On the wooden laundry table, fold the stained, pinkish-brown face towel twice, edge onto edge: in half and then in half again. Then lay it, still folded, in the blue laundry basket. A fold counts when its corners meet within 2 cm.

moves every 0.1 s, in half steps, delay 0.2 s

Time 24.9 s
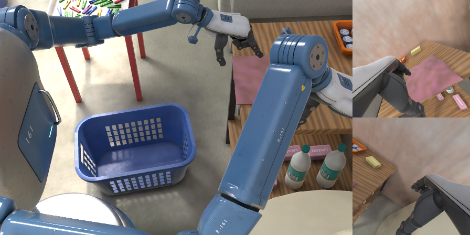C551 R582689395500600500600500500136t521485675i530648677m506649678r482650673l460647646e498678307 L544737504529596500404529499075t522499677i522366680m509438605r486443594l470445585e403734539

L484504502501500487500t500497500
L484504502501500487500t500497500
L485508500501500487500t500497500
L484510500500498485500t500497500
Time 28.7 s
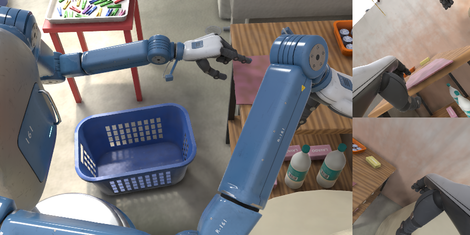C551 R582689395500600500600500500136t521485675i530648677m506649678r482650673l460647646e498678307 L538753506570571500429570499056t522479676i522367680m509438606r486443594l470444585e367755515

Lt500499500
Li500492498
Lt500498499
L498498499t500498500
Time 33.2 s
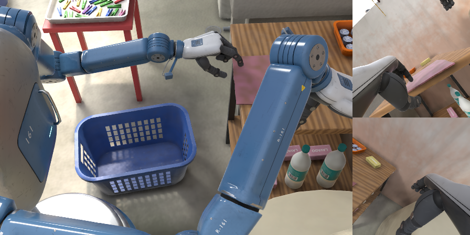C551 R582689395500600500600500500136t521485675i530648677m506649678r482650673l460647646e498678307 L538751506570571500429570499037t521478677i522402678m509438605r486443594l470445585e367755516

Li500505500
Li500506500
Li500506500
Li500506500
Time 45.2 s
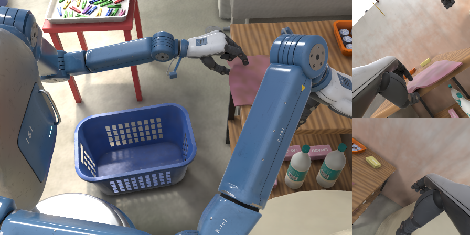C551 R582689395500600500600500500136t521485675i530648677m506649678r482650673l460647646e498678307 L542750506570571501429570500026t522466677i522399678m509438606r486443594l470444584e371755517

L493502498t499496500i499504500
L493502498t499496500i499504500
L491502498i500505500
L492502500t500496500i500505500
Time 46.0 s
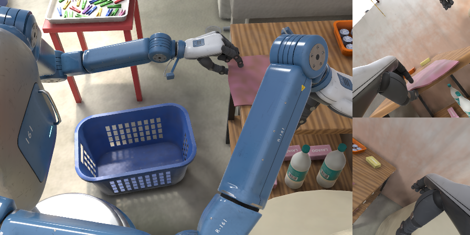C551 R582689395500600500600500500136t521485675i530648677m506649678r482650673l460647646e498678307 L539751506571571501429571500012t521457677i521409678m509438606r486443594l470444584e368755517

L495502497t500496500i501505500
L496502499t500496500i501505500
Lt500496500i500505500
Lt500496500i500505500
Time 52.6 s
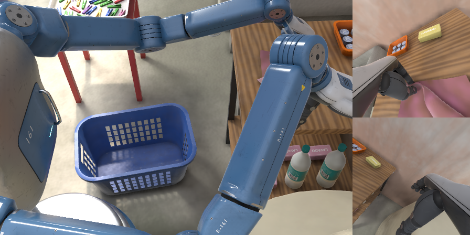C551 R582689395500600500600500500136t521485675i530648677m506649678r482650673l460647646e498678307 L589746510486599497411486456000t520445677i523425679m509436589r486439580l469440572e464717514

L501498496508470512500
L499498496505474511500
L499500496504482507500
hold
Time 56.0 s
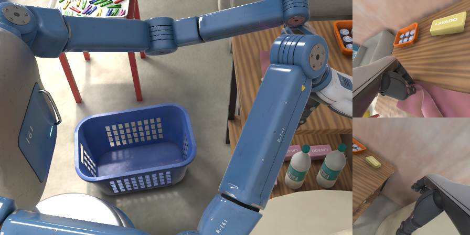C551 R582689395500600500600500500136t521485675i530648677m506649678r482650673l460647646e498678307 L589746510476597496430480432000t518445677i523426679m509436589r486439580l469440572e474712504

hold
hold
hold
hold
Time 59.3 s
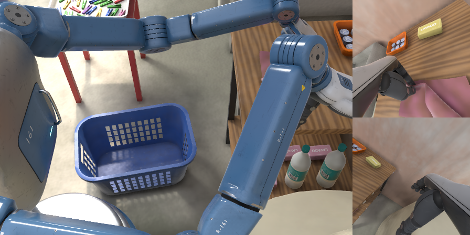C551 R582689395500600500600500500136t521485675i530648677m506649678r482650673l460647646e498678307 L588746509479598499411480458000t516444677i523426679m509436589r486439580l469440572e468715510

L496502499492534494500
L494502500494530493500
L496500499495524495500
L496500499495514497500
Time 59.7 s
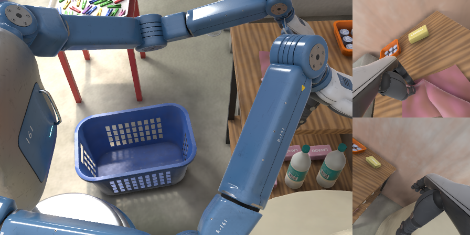C551 R582689395500600500600500500136t521485675i530648677m506649678r482650673l460647646e498678307 L588747509482598500403482482000t515444677i523426679m509436589r486439580l469440572e464716514

hold
hold
hold
hold
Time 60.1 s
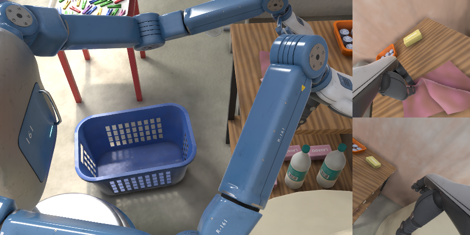C551 R582689395500600500600500500136t521485675i530648677m506649678r482650673l460647646e498678307 L587747509484599499401484493000t515444676i523427679m509436589r486439580l469440572e463716516

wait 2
Lt509476491i504523490m500501502r499501501l501501501
Lt508492497i501503498m500501507r500501502l501501502
Lt506508499i496489499m500502511r500503508l502504508
Lt504514500i494484500m500500509r500503512l501503511
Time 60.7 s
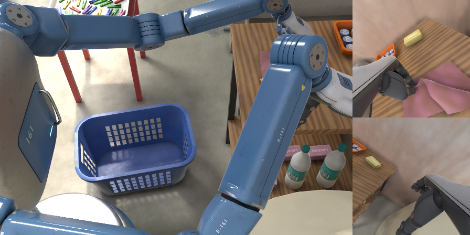C551 R582689395500600500600500500136t521485675i530648677m506649678r482650673l460647646e498678307 L587747509484599499401484493000t517444676i529427679m509437590r486439580l469441572e463717516

Lt507515501i495483499m500500509
Lt502509501i498490500m500501505r500501506
Lt501502501i499497500m500501504l500500502
hold
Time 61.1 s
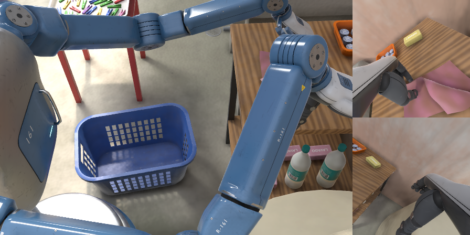C551 R582689395500600500600500500136t521485675i530648677m506649678r482650673l460647646e498678307 L587747509484599499401484493012t521457676i522410678m509437603r486443592l470444583e463717516

Lt499499500i500501500
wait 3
L501480498t500503500i499498500
L501460498t500506500i499494500
L492438494501500498500t500509500i500491500
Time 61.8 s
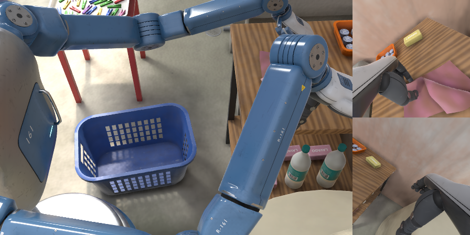C551 R582689395500600500600500500136t521485675i530648677m506649678r482650673l460647646e498678307 L587747509484599499401484493013t521458677i522409678m509438605r486443594l470445585e463716516

L474436488500502494500t500510500i500489500e487492522
L440446479500504485500t500509500i500491500
L409468471501504481500
L393484467500504477500
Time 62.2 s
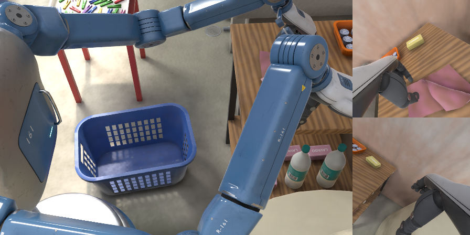C551 R582689395500600500600500500136t521485675i530648677m506649678r482650673l460647646e498678307 L586737508487599500401487493026t521466677i522401678m509438605r486443594l470445585e463714518

L393488465499506480500i500499500
L400490467499506482500
L411490471498504486500
L432492477497504490500
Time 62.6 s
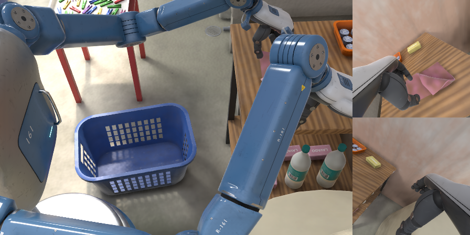C551 R582689395500600500600500500136t521485675i530648677m506649678r482650673l460647646e498678307 L568731502504600501400504496034t521472677i521395678m509438605r486443594l470445585e442724529

L450496483498504494500
L472500489
hold
L498500499499500502500
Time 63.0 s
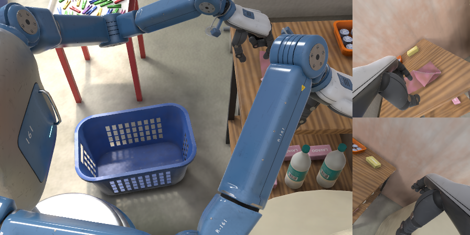C551 R582689395500600500600500500136t521485675i530648677m506649678r482650673l460647646e498678307 L554729497514599501401514499034t521472677i521395678m509438605r486443594l470445585e427729535

hold
L497500497499498498500t501502500i500498500
L503500489502492493500t501505500i500495500
L509502479504486491500t500509500i500492500
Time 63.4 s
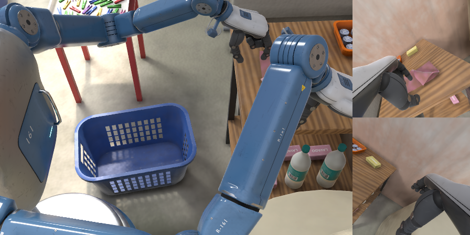C551 R582689395500600500600500500136t521485675i530648677m506649678r482650673l460647646e499678308 L553729497514599501401514499034t521472677i521395678m509438605r486443594l470445585e426729535

L514506469506478486500t500510500i500490500
L517508464507472481500t500511500i500489500
L516508460507470481500t500511500i500489500
L517506458507470481500t500512500i500489500
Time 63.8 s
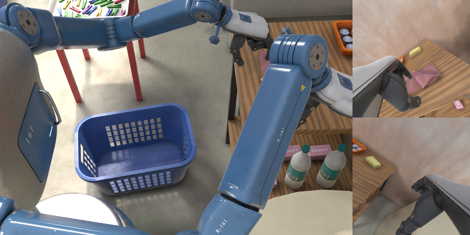C551 R582689395500600500600500500136t521485675i530648677m506649678r482650673l460647646e498678307 L555730494520598504402520490046t521480677i521387678m509438605r486443594l470445585e427732532

L518506460509470481500t500511500i500489500
L520508459509472479500t500509500i500492500
L520508459509472479500t500505500
L518508460509470481500
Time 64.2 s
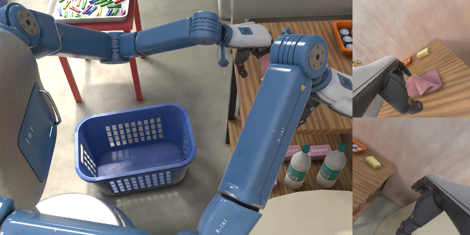C551 R582689395500600500600500500136t521485675i530648677m506649678r482650673l460647646e499678308 L559731487530594513410533471068t521494677i521372678m509438605r486443594l470445585e431740521

L517508462509470481500
L516514467509472481500
L516530477506478486500
L518542489504488493500
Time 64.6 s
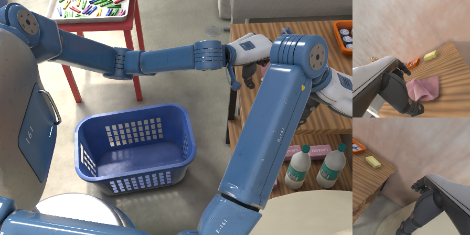C551 R582689395500600500600500500136t521485675i530648677m506649678r482650673l460647646e499678307 L564732480539589525423546456075t521499677i521368678m509438605r486443594l470445585e435747508

L527538513503494497500
L535524536e504490513
L541510551
L541502553499502498500
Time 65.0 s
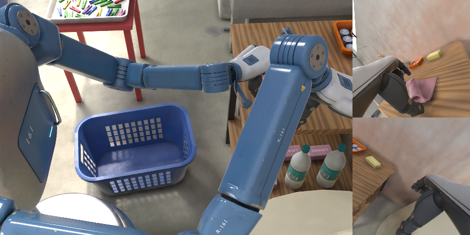C551 R582689395500600500600500500136t521485675i530648677m506649678r482650673l460647646e499678307 L569739479542585532431552450075t521499677i521368678m509438605r486443594l470445585e436751501

L535498544
L526496534
L514498519
hold
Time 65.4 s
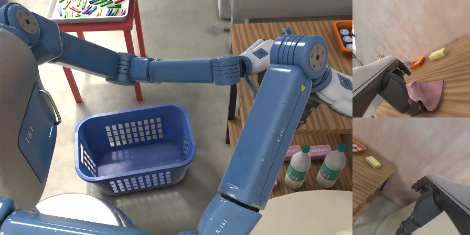C551 R582689395500600500600500500136t521485675i530648677m506649678r482650673l460647646e498678307 L577740489542585532431553450075t521499677i521368678m509438605r486443594l470445585e439748504

hold
hold
hold
L499482502
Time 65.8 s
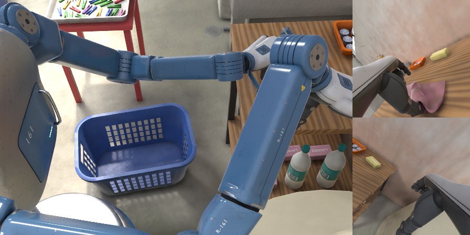C551 R582689395500600500600500500136t521485675i530648677m506649678r482650673l460647646e498678307 L579740491542585532431553450075t521500677i521368678m509438605r486443594l470445585e439747505

L501464504
L517454493
L533462478e549480480
L549480466e556480468
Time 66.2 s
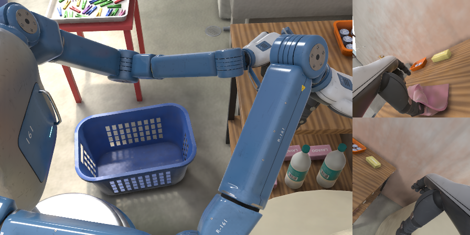C551 R582689395500600500600500500136t521485675i530648677m506649678r482650673l460647646e498678307 L579735492543585532432553450075t521500677i521368678m509438605r486443594l470445585e440746506

L552496463
L550510457
L549516458
L549512458500500500500
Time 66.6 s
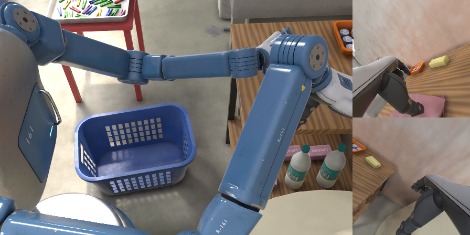C551 R582689395500600500600500500136t521485675i530648677m506649678r482650673l460647646e498678307 L589732486542585532431553450075t521499677i521368678m509438605r486443594l470445585e450743500

L546502463499500502500
L533480478491500511500
L516464498483500521500
L495458518480498524500e541458499
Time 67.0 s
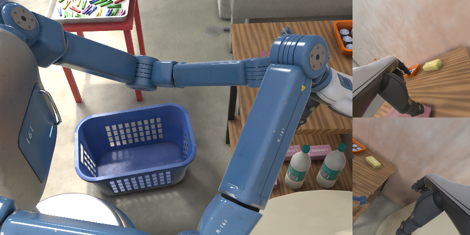C551 R582689395500600500600500500136t521485675i530648677m506649678r482650673l460647646e498678307 L599734478540586531430551449075t521499677i521368678m509438605r486443594l470445585e458740490

L475466530481496522500
L460478542484494519500
L452488544487494514500
L448496545491492511500
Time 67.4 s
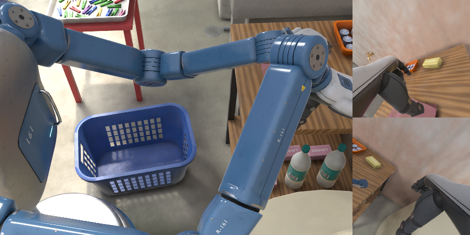C551 R582689395500600500600500500136t521485675i530648677m506649678r482650673l460647646e499678307 L597727482525595520425532442075t521499677i521368678m509438605r486443594l470445585e466733489

L449498547491492511500
L451496547491492513500
L449498547493492512500
L449498547493490512500
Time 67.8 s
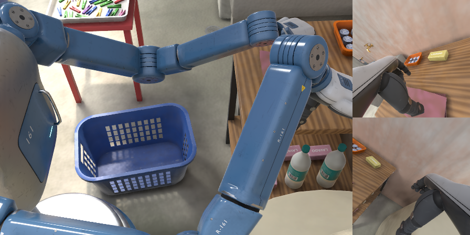C551 R582689395500600500600500500136t521485675i530648677m506649678r482650673l460647646e498678307 L587726491517598513426522436075t521499677i521368678m509438605r486443594l470445585e464734494

L451498547493490512500
L457496541492492510500e492494523
L463498533494494510500e491494521
L476500519
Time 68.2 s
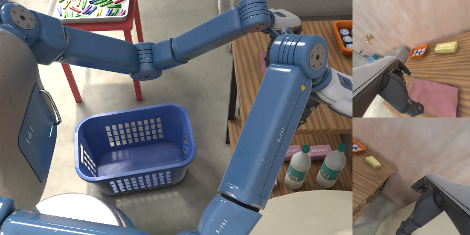C551 R582689395500600500600500500136t521485675i530648677m506649678r482650673l460647646e498678307 L576726500510599509429513431075t521499677i521368678m509438605r486443594l470445585e460734498

hold
hold
hold
hold
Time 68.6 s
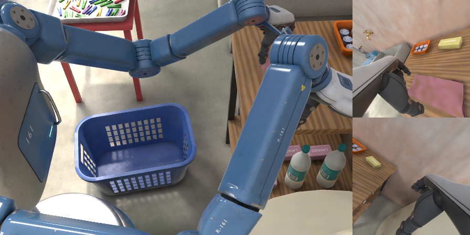C551 R582689395500600500600500500136t521485675i530648677m506649678r482650673l460647646e498678307 L572726503506600507430509429075t521499677i521368678m509438605r486443594l470445585e459734501

hold
hold
L498498501
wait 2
L498500499
hold
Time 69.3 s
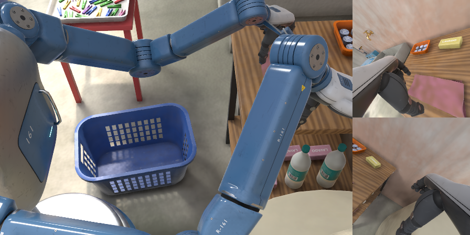C551 R582689395500600500600500500136t521485675i530648677m506649678r482650673l460647646e498678307 L572726503506600507430509429075t521499677i521368678m509438605r486443594l470445585e459733501

Li500499500m500500501
L498500499t500504500i502495500m499499516r500500504l501501501
Lt500510500i505490500m497482547r499497537l502505518
Lt500513499i507491500m496439566r495461572l499487553
Lt500511498i506490499m498420552r494423571l491442566
Lt500507499i504493499m500435523r497420539l488412542
Lr501451508l491425507
